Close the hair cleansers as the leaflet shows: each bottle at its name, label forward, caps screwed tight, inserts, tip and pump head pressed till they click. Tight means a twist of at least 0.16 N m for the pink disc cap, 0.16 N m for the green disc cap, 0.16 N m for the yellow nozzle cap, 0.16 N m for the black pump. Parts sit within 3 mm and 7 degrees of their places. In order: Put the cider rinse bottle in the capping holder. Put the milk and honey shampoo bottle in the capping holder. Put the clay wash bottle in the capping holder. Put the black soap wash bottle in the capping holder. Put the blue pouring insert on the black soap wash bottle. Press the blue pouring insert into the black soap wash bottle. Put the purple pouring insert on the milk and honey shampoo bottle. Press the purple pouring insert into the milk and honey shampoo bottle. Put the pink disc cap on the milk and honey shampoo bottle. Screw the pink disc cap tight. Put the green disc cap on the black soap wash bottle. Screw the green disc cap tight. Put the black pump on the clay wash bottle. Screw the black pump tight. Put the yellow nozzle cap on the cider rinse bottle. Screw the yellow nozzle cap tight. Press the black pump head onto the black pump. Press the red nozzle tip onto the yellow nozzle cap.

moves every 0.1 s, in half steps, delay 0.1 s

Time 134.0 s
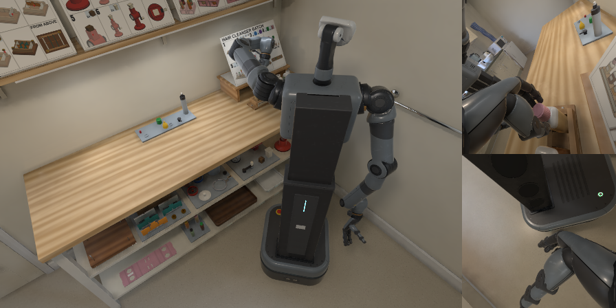C544 R645854432521546414453582532096t517487622i529606623m506607625r482607621e650724454 L528717627500600498535501594041t517482623i526424625m506425624r487460566e503644577

L499500499501482499500
hold
L500500500500500500500
hold
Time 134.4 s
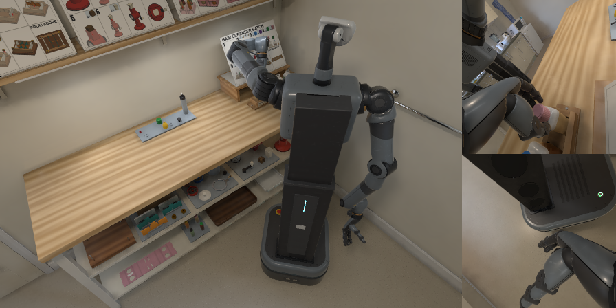C544 R645854432521546414453582532096t517487622i529606623m506607625r482607621e650724454 L528717626501600499514501599041t517482623i526424625m506425624r487460566e501646576

Lt500499500i500501500
Lt500494500i499506500m500506500
Lt500489500i499511500m500511500
Lt500494500i500503500m500502500
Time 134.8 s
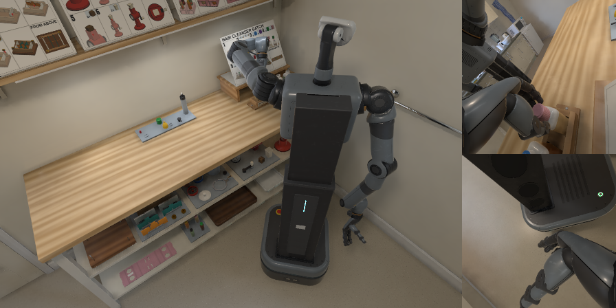C544 R645854432521546414453582532096t517487622i529606623m506607625r482607621e650725454 L528717626501600499514501599035t517479623i526428625m506428624r487460566e501646576

Lt501482496i499508498m500507498r500500498
Lt503472490i499513496m500512495r500500497
L500500500500502500500t503468487i499517494m500516493
L500500500500532500500t503471488m500515494r500500497
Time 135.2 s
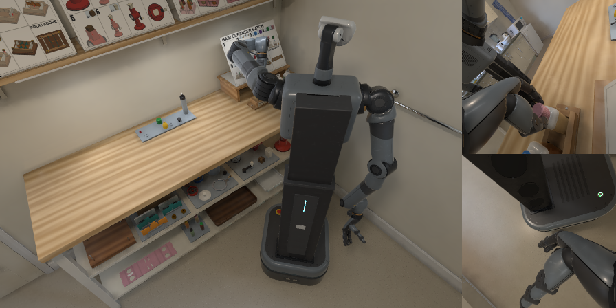C544 R645854432521546414453582532096t517487622i529606623m506607625r482607621e650725454 L528717626501600499514501599023t517471622i525432624m506431624r487460564e501646576

L501500499500572500500t503470488i498519494m500517494r500500497
L501500499500596500500t504471489i499517495m500516494e513462499
L501500499500604500500t504473490m500515495r500500497
L501500499501606501500t503474491i499514496m500513495
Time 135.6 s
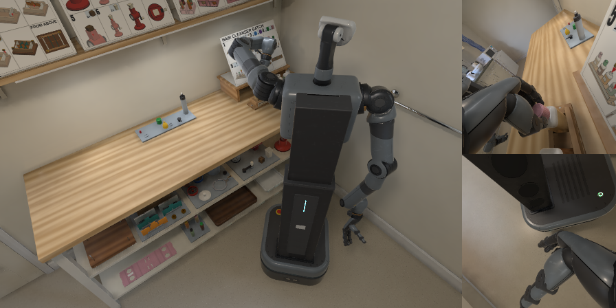C544 R645854432521546414453582532096t517487622i529606623m506607625r482607621e650724454 L528717627501600499555501583022t517471623i525433624m506432624r487460561e503642577

L500500500501604501500t503477492i499513497m500512496r500499497
L500500500500604500500t502479493i499512497m500511496
L499500499500604500500t502481494i499511497m500510497
L499500499500604500500t502482495i499510497m500509497r500499499e455466463
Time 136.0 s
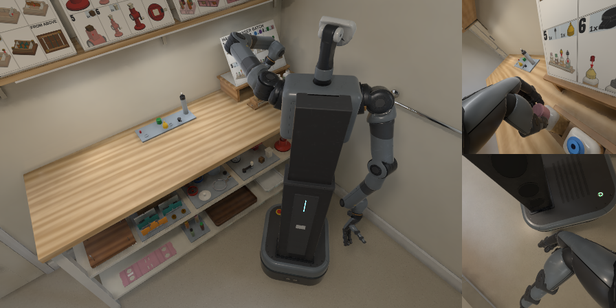C544 R645854432521546414453582532096t517487622i529606623m506607625r482607621e650725454 L529717627499600499600501510023t517472623i525433624m506432624r487459558e499633573

L499500499500604500500t502483495
L499500499500602500500r500499499
L499502499500602500500r500499499
L499502499500602500500t502480494
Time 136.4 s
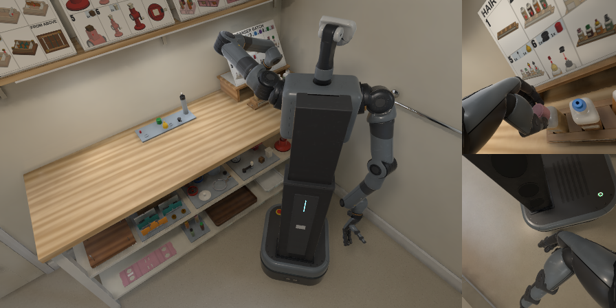C544 R645854432521546414453582532096t517487622i529606623m506607625r482607621e650724454 L529717626499600500578501437023t517472623i525433624m506433624r487458557e487628563

L499500499500602500500i499510497m500509497
L497500500500600500500t499480494i499511497
L497502500499596499500e454510439
L497502500500586497500t495480494
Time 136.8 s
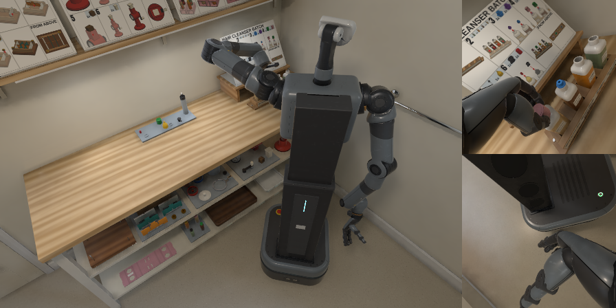C544 R645854432521546414453582532096t517487622i529606623m506607625r482607621e650724454 L529717625498600500514501401022t522472623i525432624m506434624r486457556e474629549

L499502501500574497500
L500502503500556497500
Lt493482494i499513497m500506498
L503502500500508500500
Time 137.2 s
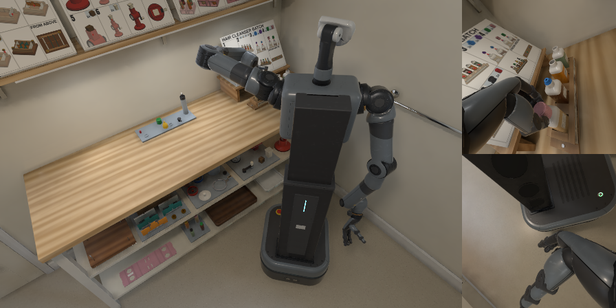C544 R645854432522546414453582532096t517487622i529606623m506607625r482607621e650724454 L528717625499600501469501405022t520472623i526431625m506436623r486457556e468631542

L503500500500502500500m500502499
Lt497483495
Lt498484495
Lt499491498i500507499m500501500
Lt500499500i500501500m500501500
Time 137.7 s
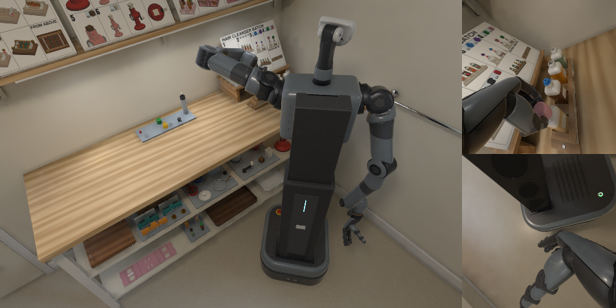C544 R645854432521546414453582532096t517487622i529606623m506607625r482607621e650724454 L528717625499600502466502406022t518472623i526430625m506437623r486457556e468632541

Lt500501500i500499500m500499500
L503500500t500501500i500499500m500498500
L500492500500496500500t500501500i500498500m500497500
L500476500500488500500t500502500i500497500m500496500
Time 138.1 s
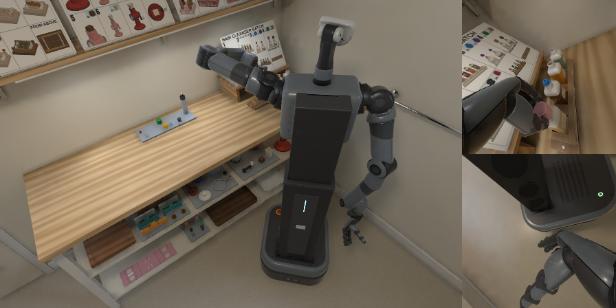C544 R645854432521546414453582532096t517487622i529606623m506607625r482607621e650724454 L529717625499600502466501406025t518474624i526429625m506436623r486457556e468632541

L494458500500480500500t499509500i501493500m500490501r500501503
L486444494499474501500t499511500i501492500m500487501r500502506
L463444488500470500500i500496500m500490501r500502508
L429462482499470499500r500501506
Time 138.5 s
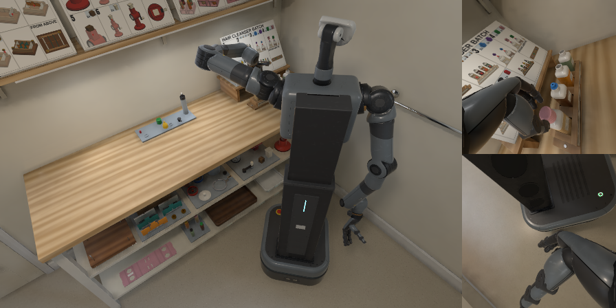C544 R645854432521546414453582532096t517487622i529606623m506607625r482607621e650724454 L528711625499600502476502403036t517479624i526424625m506429624r487458558e467631538

L404482477499470499500r500500504
L396492474499470501500
L394494475499468501500r500500502
L398496477499468501500e485526433
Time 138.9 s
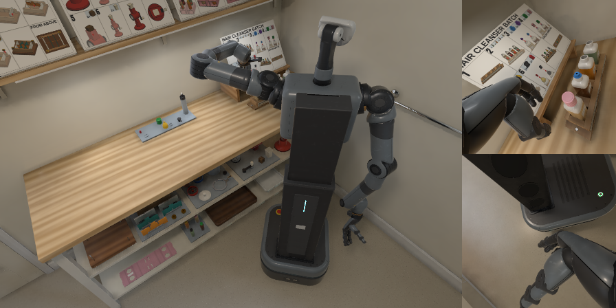C544 R645854432521546414453582532096t517487622i529606623m506607625r482607621e650724454 L509704621500600501501501400048t517485624i526421625m506421624r487459566e461634524

Re500500500 L398498474499470501500
L398498474500470500500e493524442
L394500475500468500500
L397502475499470501500
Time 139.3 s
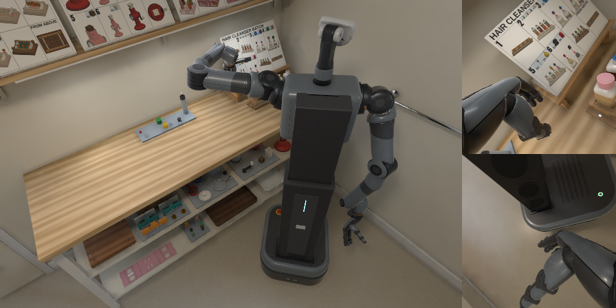C544 R645854432521546414453582532096t517487622i529606623m506607625r482607621e650724454 L487703615499600501525501403048t517486624i526421625m506421624r487460567e459639510

L398500474499470501500e500516458
L400500472500470500500
L398500474501468501500
L396500474500468503500e502508476
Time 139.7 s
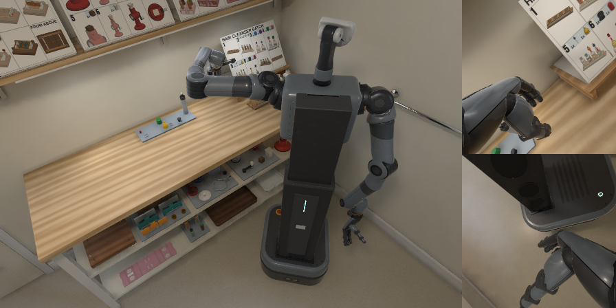C544 R645854432521546414453582532096t517487622i529606623m506607625r482607621e650725453 L465703610500600501546501411048t517486624i526421625m506421624r487460567e459643500

L396500474499470501500
L396500474500470500500
L396502474500468500500e501502493
L397500475500470500500
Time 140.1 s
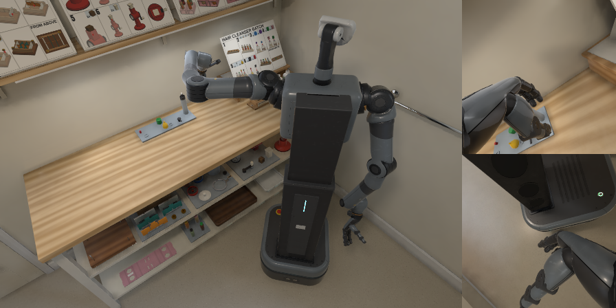C544 R645854432521546414453582532096t517487622i529606623m506607625r482607621e649724455 L442703604499600500565501424048t517486624i526421625m506421624r487460567e459643496

L397500475499470501500e499500507
L397498475500470503500
L397500475500468503500
L397504472500468500500e497496523
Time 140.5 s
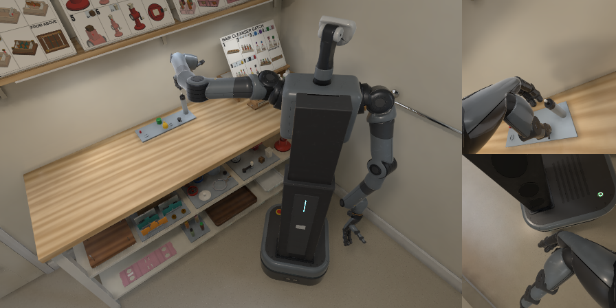C544 R645854432521546414453582532096t517487622i529606623m506607625r482607621e650724454 L419703598499600500581501441048t517486624i526421625m506421624r487460567e459643497

L398510474500470500500
L401522477500470503500
L407542479500468503500
L420560481501470501500
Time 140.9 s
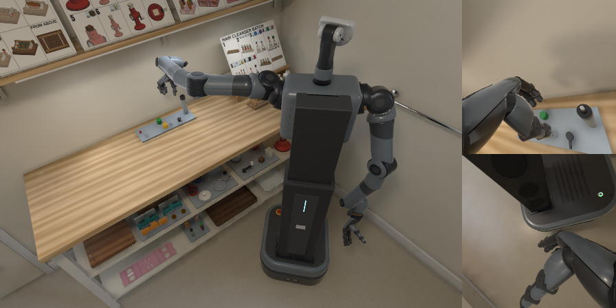C544 R645854432521546414453582532096t517487622i529606623m506607625r482607621e650724454 L397706593500600499592500461048t517486624i526421625m506421624r487460567e459641504

L431570484501470501500
L445570487500474503500
L453564490500476503500
L459572490500476503500
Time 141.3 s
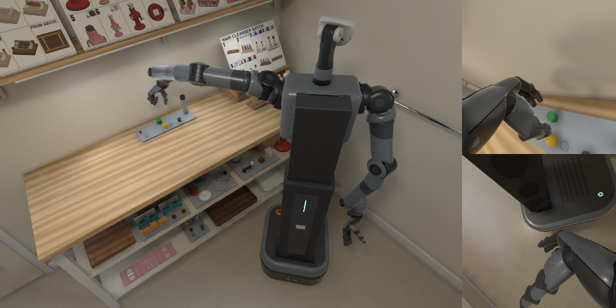C544 R645854432521546414453582532096t517487622i529606623m506607625r482607621e650724454 L382719589500600499598500482048t517486624i526421625m506421624r487460567e460638521

L463584491500474500500
L472580494500482500500
L484566496
L497540497501498501500
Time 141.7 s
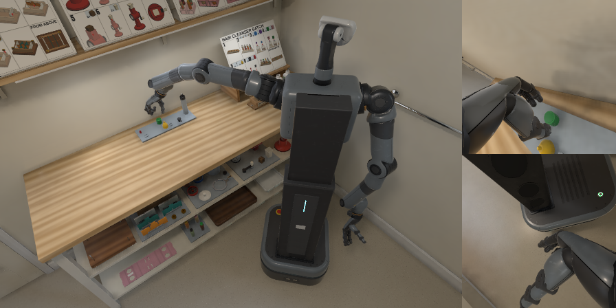C544 R645854432521546414453582532096t517487622i529606623m506607625r482607621e650724454 L375733588500600499600500497048t517486624i526421625m506421624r487460567e462647538

L501516496
hold
hold
L501506501
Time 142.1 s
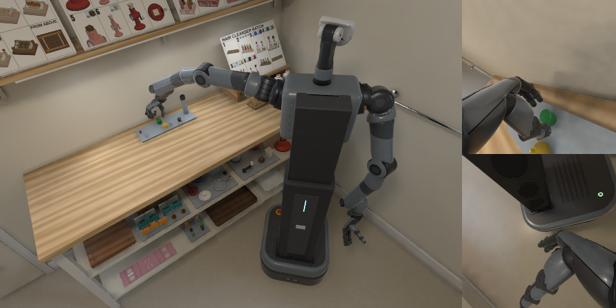C544 R645854432521546414453582532096t517487622i529606623m506607625r482607621e650724454 L373740587499600499600501499048t517486624i526421625m506421624r487460567e463651539

L501522499e497516497
L504536499
L503536497499498501500
L500526500
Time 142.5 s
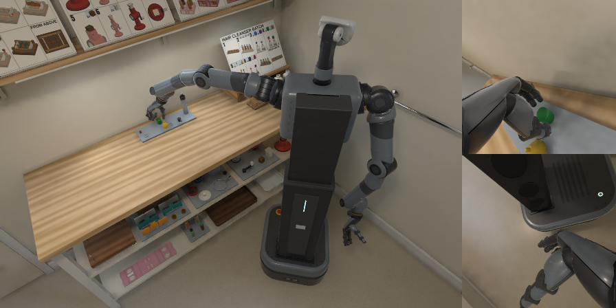C544 R645854432521546414453582532096t517487622i529606623m506607625r482607621e650724454 L374744587499600499600501499048t517486624i526421625m506421624r487460567e462654539

L500514500
hold
hold
hold
